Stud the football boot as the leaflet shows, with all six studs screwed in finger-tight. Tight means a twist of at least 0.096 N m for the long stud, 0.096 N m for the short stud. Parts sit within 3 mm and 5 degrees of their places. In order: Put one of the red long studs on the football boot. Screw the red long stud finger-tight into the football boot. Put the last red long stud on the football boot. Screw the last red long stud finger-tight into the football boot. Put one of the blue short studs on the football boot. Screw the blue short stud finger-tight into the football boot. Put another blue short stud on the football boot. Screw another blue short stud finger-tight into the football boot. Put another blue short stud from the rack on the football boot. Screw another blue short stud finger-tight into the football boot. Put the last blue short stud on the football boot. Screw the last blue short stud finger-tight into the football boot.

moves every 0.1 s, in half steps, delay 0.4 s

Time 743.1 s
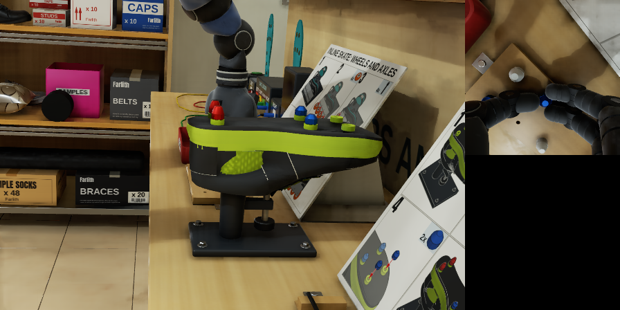C515 R503585532502600499576498435005t500485658i515512660m485513660e460441442

hold
Ri500497499
hold
hold
R497506501
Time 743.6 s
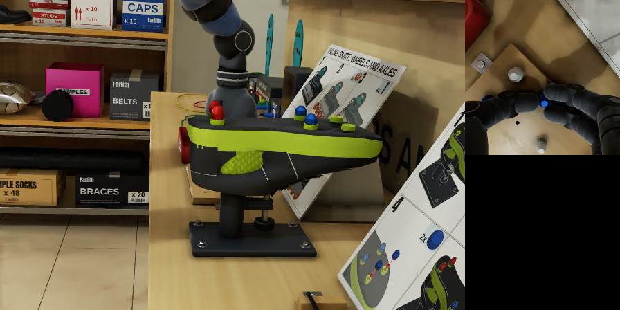C515 R503585532502600499576498435005t500484658i515511660m485513659e460441442

R497504501t500502500i500498500
hold
Rm500498500
R497502501
hold
R497502501
R497500501
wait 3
R497498501
hold
R497498501
hold
hold
R497496501
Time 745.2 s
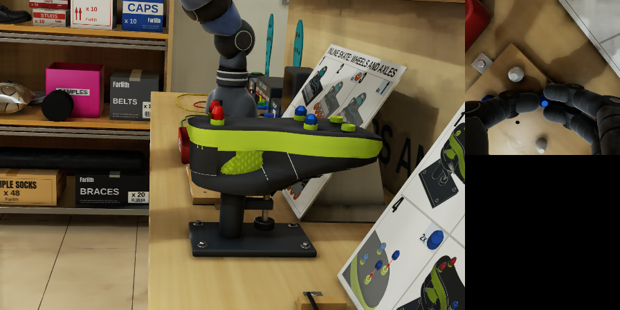C515 R503585532502600499576498435004t500485658i515511660m485512660e459441442

hold
hold
R499498502
hold
R498496499
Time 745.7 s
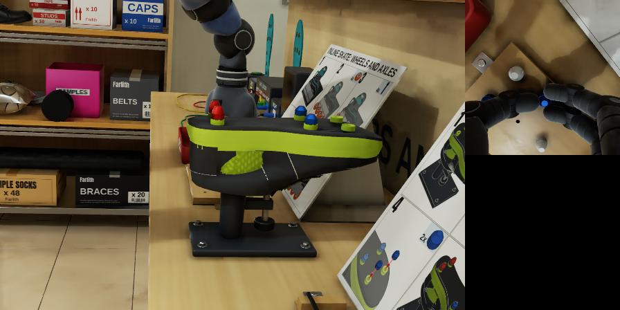C515 R502585531502600499576498435004t500485658i515511660m485512660e459440441

hold
R497496501
Rt500503499i500498499m500498499
Rt500502499
R499498502
Rt500501500
hold
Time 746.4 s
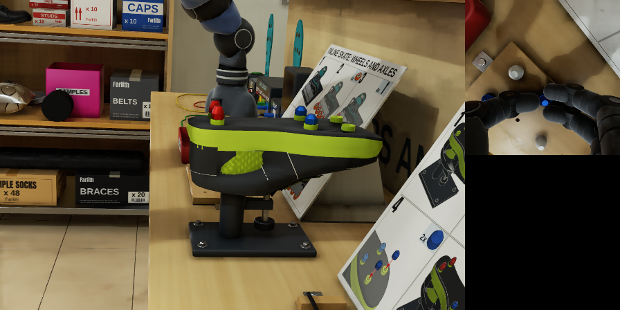C515 R502584531502600499576498435004t500485658i515510660m485511660e459440441

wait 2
R498500499i500499500
Rt500502499
hold
Ri500499500m500499500
hold
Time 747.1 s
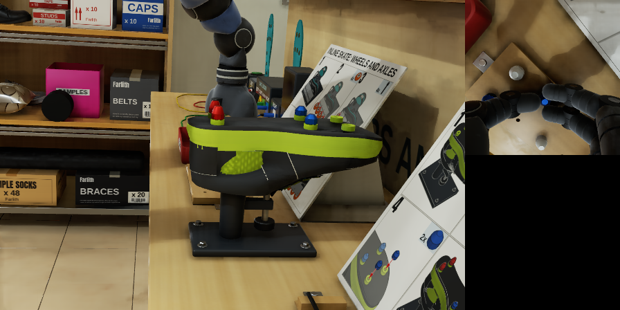C515 R502584531502600499576498435001t500486658i515509659m485510659e459440441

R497498501
hold
Ri500498499
hold
hold
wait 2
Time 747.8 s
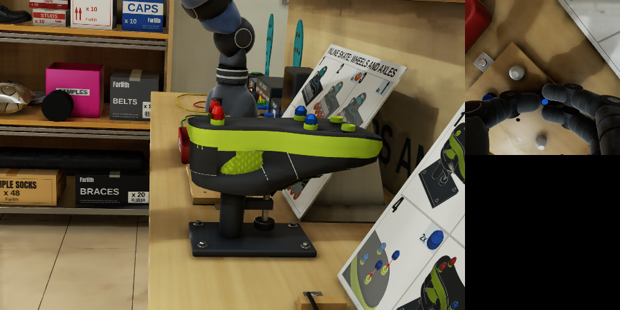C515 R502584531502600499576498435001t500486658i515509660m485510659e459440441

hold
Ri500499500
Rt500500499i500503500m500502500
Rt500496500i500508501m500507501
Rt500494501i500511501m500509501
Rt500494501i500510501
hold
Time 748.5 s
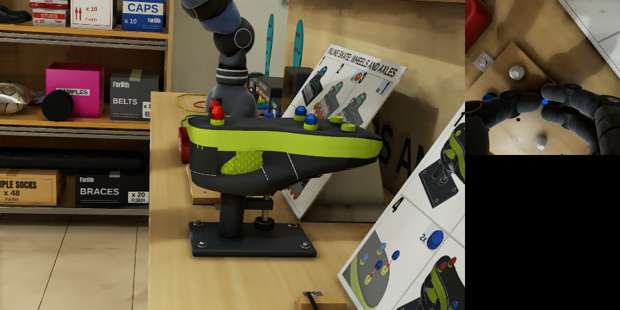C515 R502584531502600499576498435000t500486658i515508659m485509659e459440441

Ri500502500m500502500
hold
hold
hold
R498500499
R497500496
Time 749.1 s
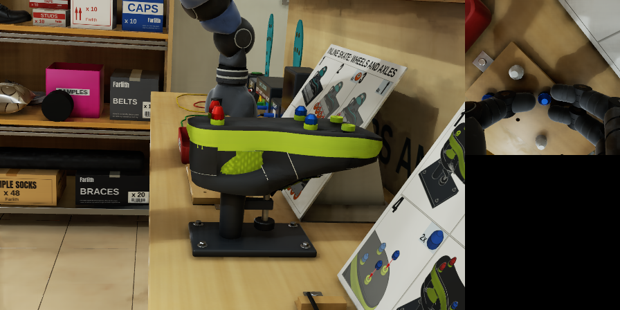C515 R502584531502600499576498435017t500479659i515519660m485519660e459440441

R498498495
R496498494
R496498496
R496498498
R498498499
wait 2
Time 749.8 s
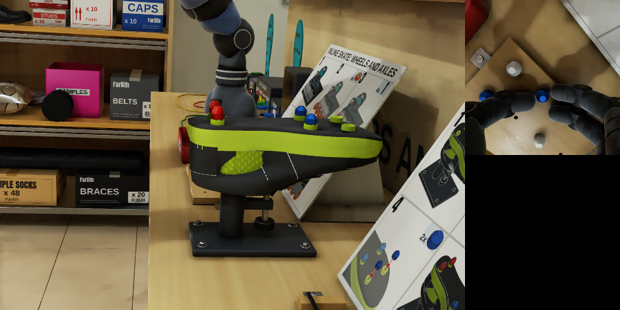C515 R502584530502600499576498435017t500479659i515519660m485519660e459440440

hold
hold
R497496501
hold
R496496500
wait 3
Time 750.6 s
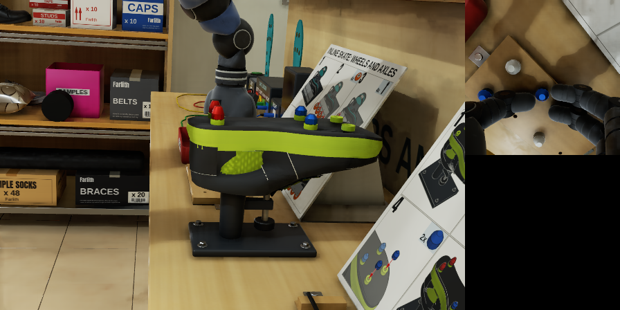C515 R502584529502600499576498435017t500479659i515519660m485519660e459440439

Rt500506500i500495500m500495500
hold
Ri500495500m500495500
Rt500499500i500499500m500495500
Rm500495500
Rm500495500
